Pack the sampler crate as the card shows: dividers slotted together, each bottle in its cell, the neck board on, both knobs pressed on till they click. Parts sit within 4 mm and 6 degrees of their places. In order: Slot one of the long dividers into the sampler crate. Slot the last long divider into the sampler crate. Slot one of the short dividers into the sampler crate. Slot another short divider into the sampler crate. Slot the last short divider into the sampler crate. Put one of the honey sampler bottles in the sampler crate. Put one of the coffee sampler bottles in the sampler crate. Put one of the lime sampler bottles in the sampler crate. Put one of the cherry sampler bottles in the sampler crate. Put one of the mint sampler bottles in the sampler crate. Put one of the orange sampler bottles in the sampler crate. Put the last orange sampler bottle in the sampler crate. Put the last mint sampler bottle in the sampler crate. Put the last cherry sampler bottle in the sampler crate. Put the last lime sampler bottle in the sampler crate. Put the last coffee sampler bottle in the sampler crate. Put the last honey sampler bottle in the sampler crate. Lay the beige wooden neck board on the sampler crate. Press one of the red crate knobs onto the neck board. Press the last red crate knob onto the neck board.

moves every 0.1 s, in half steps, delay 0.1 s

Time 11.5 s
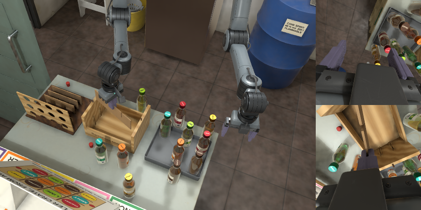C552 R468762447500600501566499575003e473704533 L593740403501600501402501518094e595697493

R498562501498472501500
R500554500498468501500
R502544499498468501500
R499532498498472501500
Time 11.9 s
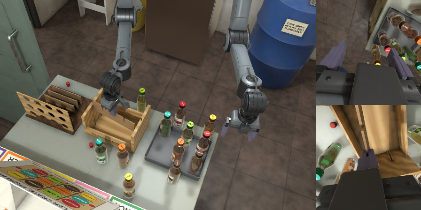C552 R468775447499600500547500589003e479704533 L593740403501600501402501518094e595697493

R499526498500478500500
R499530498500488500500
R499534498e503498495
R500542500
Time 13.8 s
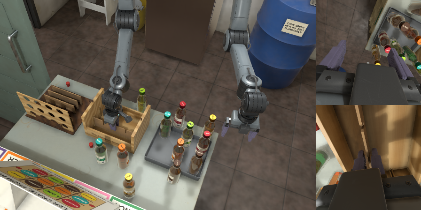C552 R467801447499600500537500593015e480700523 L593740403501600501402501518094e595697493

R502484499
R502462499
R496442499499500503500
R487426500496500508500
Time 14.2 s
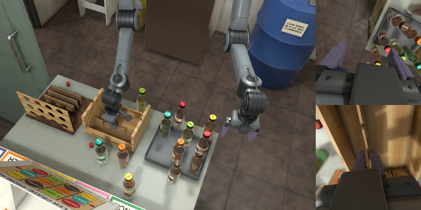C552 R468795447499600500537500593015e481702528 L593740403501600501402501518094e595697493

R472418498493500511500
R453418496491502511500
R431430495492502513491
R412448493494502513500
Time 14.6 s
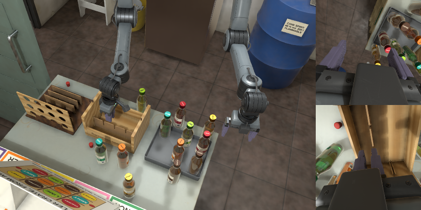C552 R461779446493600495538508592015e477704535 L593740403501600501402501518094e595697493

R399466494494502513500e453500511
R395476494494500513500
R394486496491500511500
R397496493491502511500
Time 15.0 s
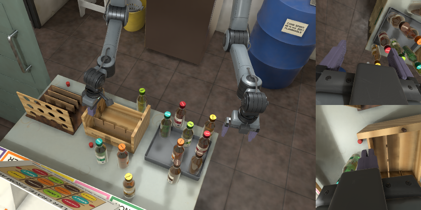C552 R437770445482598489537517591002e466704537 L593740403501600501402500518094e595697493

R418514495493502511500
R452536494493500511500
R483540499494500508500
R498522501
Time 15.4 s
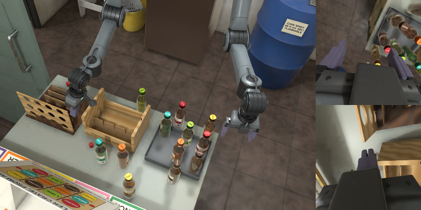C552 R423774443475596484536524590002e464703536 L593740403501600501402501518094e595697493

hold
hold
R500500500
R492500502
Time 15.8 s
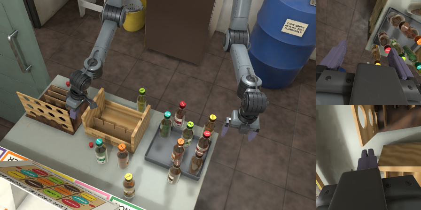C552 R422776444474595483536526590002e464704536 L593740403501600501402501518094e595696493

R479500507
R466500513
R456500518
R448502521
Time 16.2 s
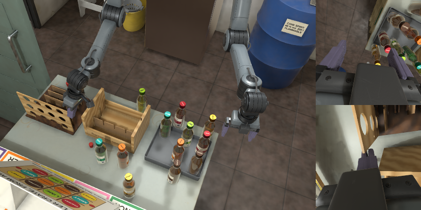C552 R418776445474595483536526590002e464704536 L593740403501600501402501518094e595696493

R442500523
R442498523
R441500525
R443500525
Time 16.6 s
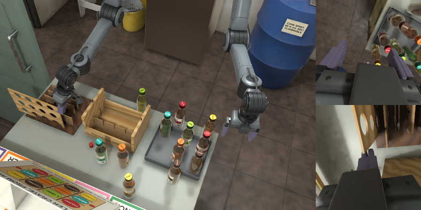C552 R405777451474595483536526590002e460703537 L593740403501600501402501518094e595696493

R448500523e478498505
R457500518
R467500515
R482502510506500498518
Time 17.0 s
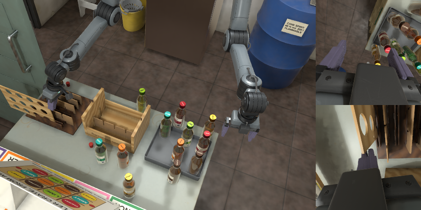C552 R394777455474595483536526590002e457703538 L593740403501600501402501518094e595697493

R503508510514500498500
R520516508522500495500
R529522512529500491500
R525524513527502493500
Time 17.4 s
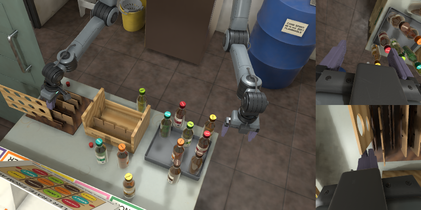C552 R395779457476597492536516592002e454702535 L593740403501600501402501518094e595697493

R523532514520502496500
R519544515511500496500
R512550513506500498500
R507540510
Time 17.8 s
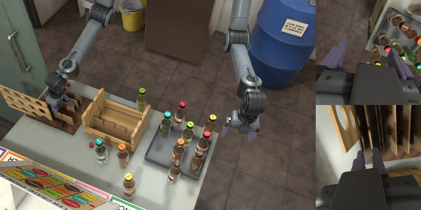C552 R400788461480598508537500593020e452699528 L593740403501600501402501518094e595697493

hold
hold
R500500500
hold
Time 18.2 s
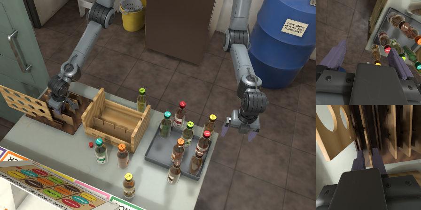C552 R401791462480598509537500593020e452699528 L593740403501600501402501518094e595697493

hold
R500518500
R499538498
R501542497
R499534498
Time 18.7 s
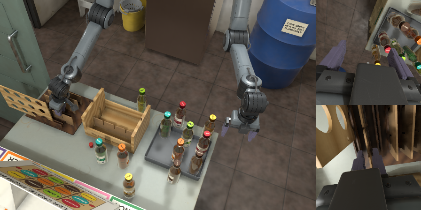C552 R401796462480598509538499593020e451697525 L593740403501600501402501518094e595697493

R500518500
R500504500
hold
R501500502500500500480
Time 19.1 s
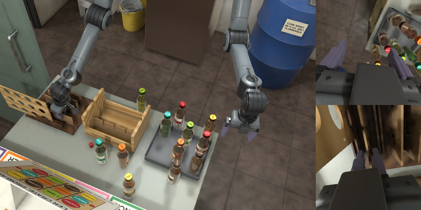C552 R401800461480598508537500593020e450695521 L593740403501600501402501518094e595697493

hold
hold
hold
hold
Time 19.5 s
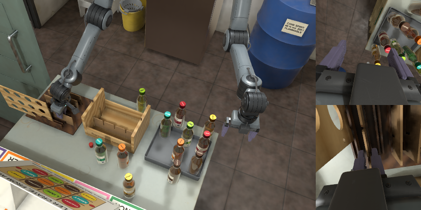C552 R401800461480598508537500593009e450695521 L593740403501600501402501518094e595697493

hold
R499496498
R499476498
R500450500
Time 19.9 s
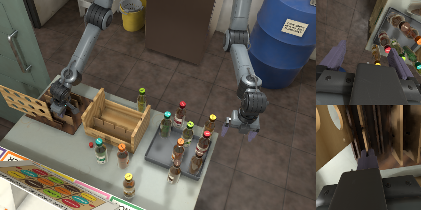C552 R401800461480598509537500593003e450695521 L593740403501600501402501518094e595697493

R502428499498496501500
R506414500500492500500
R517408501502490499500
R527404500500488500500
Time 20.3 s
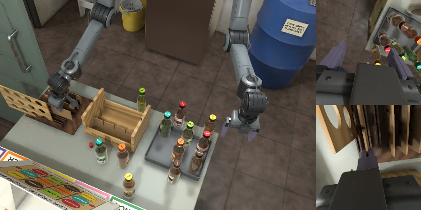C552 R402782461480598507534500594003e453701535 L593740403501600501402501518094e595697493

R544410501500488500500
R561418501502488499500
R578434500502486499500
R590448499502486499500
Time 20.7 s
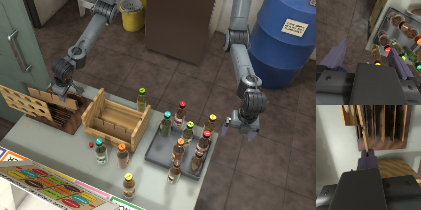C552 R411765461479598505526500597003e454703542 L593740403501600501402501518094e595697493

R599466500502488499500
R601478499499490498500
R603490501499490498500
R607498499500490500500
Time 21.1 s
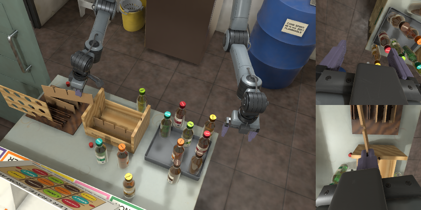C552 R434756461479598503516500599003e454704549 L593740403501600501402501518094e595697493

R606500497500490500500e507502502
R604500498502490499500
R605500500502492499500
R604500498499492498500
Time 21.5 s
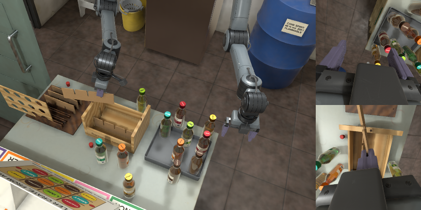C552 R455756461478598502509500600003e454704549 L593740403501600501402501518094e595697493

R602500499499490498500
R601500499500490500500
R585498498500492500500
R566498498499494498500
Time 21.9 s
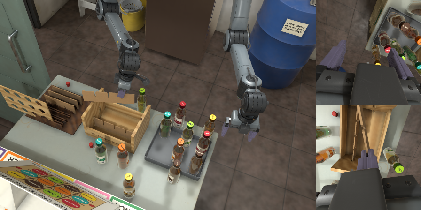C552 R478756461478598501502500600003e456704544 L593740403501600501402501518094e595697493

R535500499
R511500501
hold
hold
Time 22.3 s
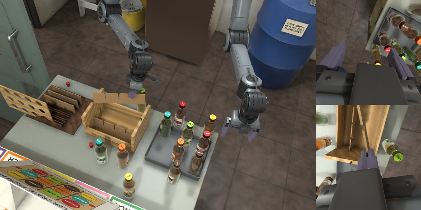C552 R487756461479598500500500600003e459704542 L593740403501600501402501518094e595697493

R499530496500506500500
R498558492500514500500
R499566490500522500500
R498562486500528500500
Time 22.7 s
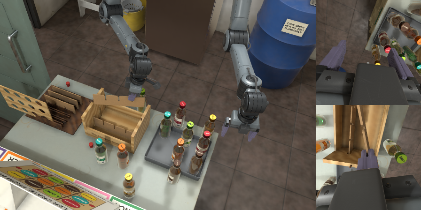C552 R487762460479598501505500600003e461704541 L593740403501600501402501518094e595697493

R497554484500532500500
R495546485500532500500
R496536489500526500500
R497526490498520501500
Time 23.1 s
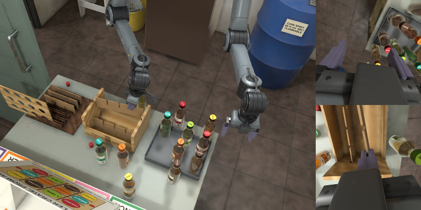C552 R486775457480598507528499596003e469704537 L593740403501600501402501518094e595697493

R498528494498512501500
R499534498
R500540500
R500546500
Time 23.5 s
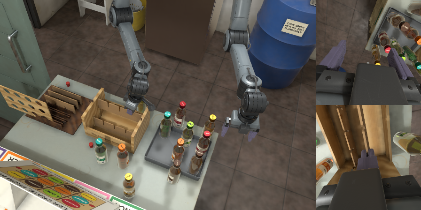C552 R486783456481598508538500593003e474704534 L593740403501600501402501518094e595697493

R500554500
R502558499
R500556500
R500548500500500500500
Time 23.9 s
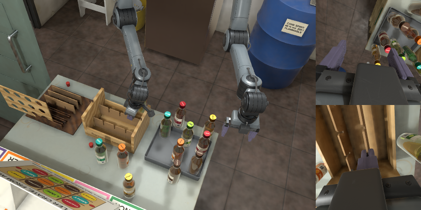C552 R486795456481598508537500593003e479702529 L593740403501600501402501518094e595697493

R500528500
hold
hold
R498504501500500500514
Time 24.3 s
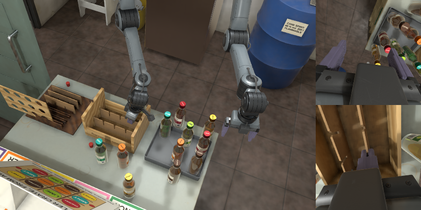C552 R486800455480598508537499593003e481702527 L593740403501600501402501518094e595697493

R498504501500500500512
hold
hold
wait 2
R500494500e491502505
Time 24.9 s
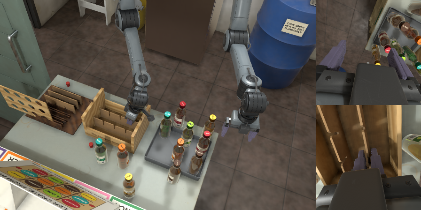C552 R486801456480598508537499593015e481702527 L593740403501600501402501518094e595697493

R501474502e483506518
R497450503
R492430507
R478418511
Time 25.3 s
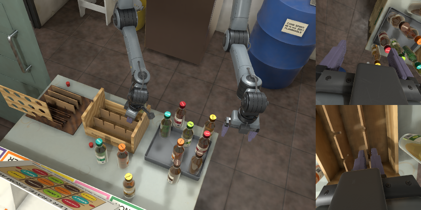C552 R486795456480598508537500593015e477703531 L593740403501600501402501518094e595697493

R457420522
R435430533499500498505
R419448543
R408464546
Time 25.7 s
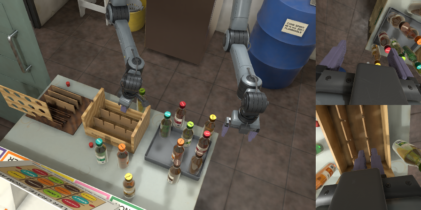C552 R477778460481598507537500593015e467705542 L593740403501600501402501518094e595697493

R402478548
R400488549
R402494548
R400498549500500500500
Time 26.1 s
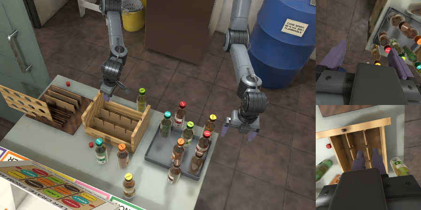C552 R456772471482598507537500593020e460705555 L593740403501600501402500518094e595697493

R402502548
R404506548500500500500
R403510546
R403518546500500500500
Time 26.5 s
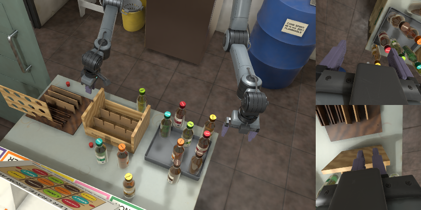C552 R434772481482598507537500593020e462705565 L593740403501600501402501518094e595697493

R410532546
R420544540500500500500
R446554528e502502487
R469554514e496502487
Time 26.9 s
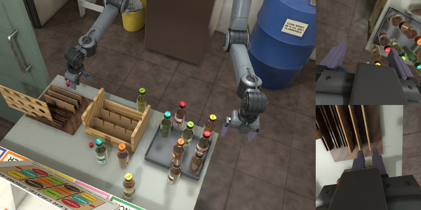C552 R414779491483598507537499593020e466705564 L593740403501600501402501518094e595697493

R487534506e495500491
Re499500498
hold
R502502499
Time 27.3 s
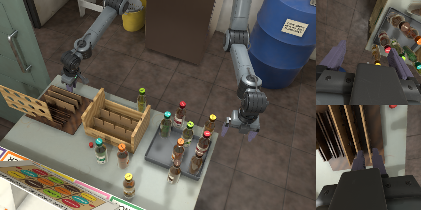C552 R410787493483598507537500593020e465705562 L593740403501600501402501518094e595697493

hold
R496502501
R482516508499500498500
R466530513
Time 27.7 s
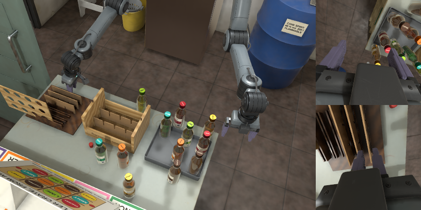C552 R409787494483598507537500593020e465706561 L593740403501600501402501518094e595697493

R461538515
R463542514
R476542510
R489536504
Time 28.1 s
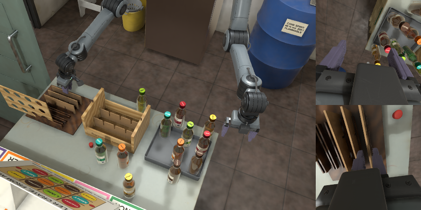C552 R401796497484598507537499593020e462705556 L593740403501600501402501518094e595697493

R498522501
hold
R500500500
R500500500500500500480
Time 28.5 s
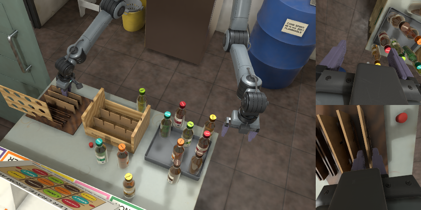C552 R401800497484598507537500593020e462705555 L593740403501600501402501518094e595697493

hold
hold
hold
hold
hold
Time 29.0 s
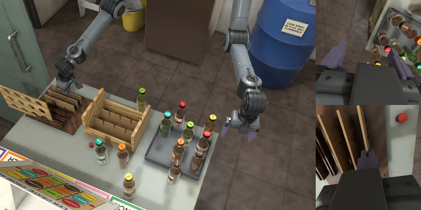C552 R401800497484598507537500593003e462705555 L593740403501600501402501518094e595697493

R500496500
R500472500
R501446502500498500500
R500424500500488500500
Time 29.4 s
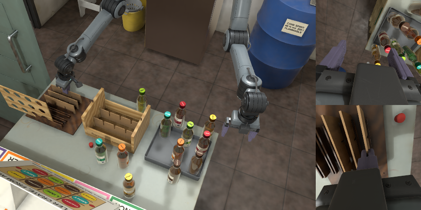C552 R401796497484598507537500593003e462705556 L593740403501600501402501518094e595697493

R501410497499476503500
R510402493499468503500
R523402486501464502500
R533408479501462502500
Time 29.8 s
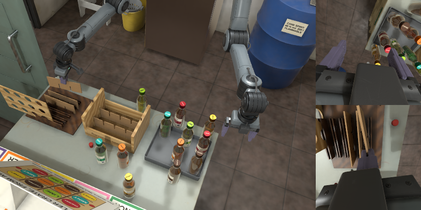C552 R402776496481598502518501598003e466705565 L593740403501600501402501518094e595697493

R541418472499462503500
R556432465499462503500
R568446457499462503500
R578460454501462502500
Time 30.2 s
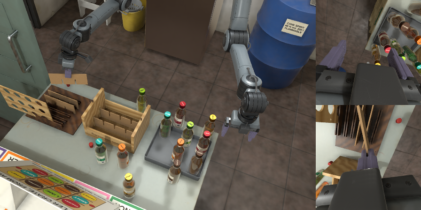C552 R413759489479598496489502599003e469705570 L593740403501600501402501518094e595697493

R587472449500464500500
R594484445498466501500
R596492444498466501500
R594498445499468503500
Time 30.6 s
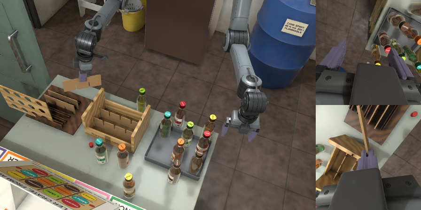C552 R435753477479597489460502591003e464704571 L593740403501600501402501518094e595697493

R596500444499468503500
R597502444498468501500
R597504444498468501500
R596508444498466501500
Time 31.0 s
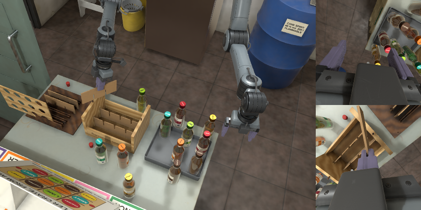C552 R457754464481597483438501579003e457704563 L593740403501600501402501518094e595697493

R592514447498464501500
R585524452498462501500
R575534457499462503500
R566554462499464503500e492496448
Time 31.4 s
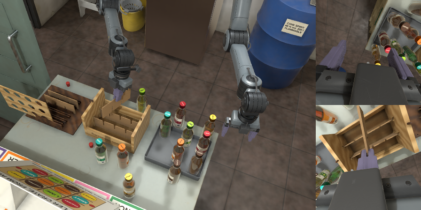C552 R475759454484596478419500558003e456704552 L593740403501600501402501518094e595697493

R559572468498466501500e487492447
R538574480500470500500
R518564492500478500500
R506538498497488499500
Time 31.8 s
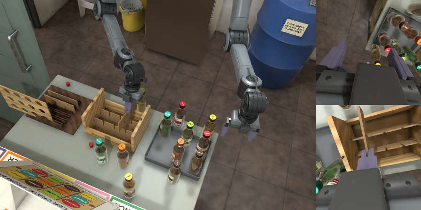C552 R484772449488596475408499540003e454703543 L593740403501600501402501518094e595696493

hold
hold
hold
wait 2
R500514500
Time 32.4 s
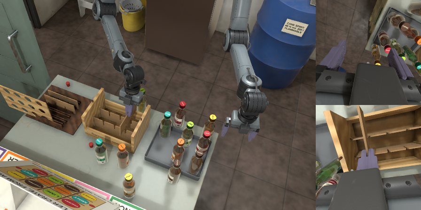C552 R485775449490596473407500537003e453702543 L593740403501600501402501518094e595697493

R498530501
R498534501
R499530503503500501500
R501524504506500498500
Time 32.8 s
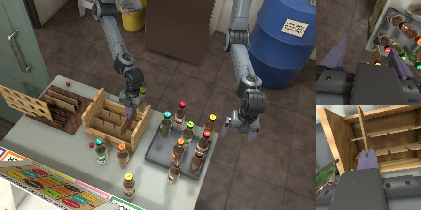C552 R484781449489596473407500537003e453702541 L593740403501600501402501518094e595697493

R503516501508500498500
R497514499511500496500
R498518494513500494500
R498528494509500495500
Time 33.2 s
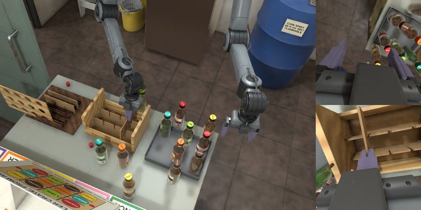C552 R484786449492598481407500537003e458703538 L593740403501600501402501518094e595697493

R499536498504500499500
R498540501
R500542500
R500544500
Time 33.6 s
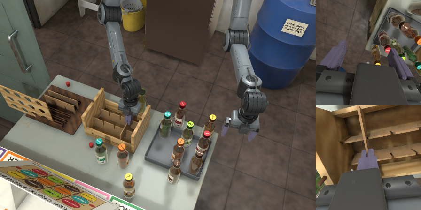C552 R484793448493598484407500537003e460703535 L593740403501600501402501518094e595697493

R500542500
R498524501
hold
hold
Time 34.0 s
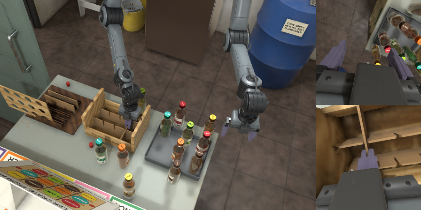C552 R484800448493598484407500537003e462702531 L593740403501600501402501518094e595696493

R501504502500500500514
R501504502500500500512
hold
hold
hold
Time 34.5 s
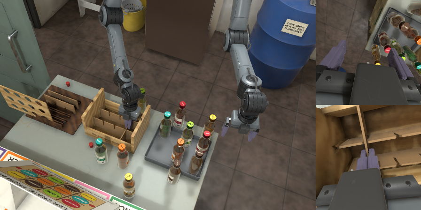C552 R484801449493598484407500537012e462702531 L593740403501600501402501518094e595697493

hold
R500486500
R500462500
R496442501500506500500
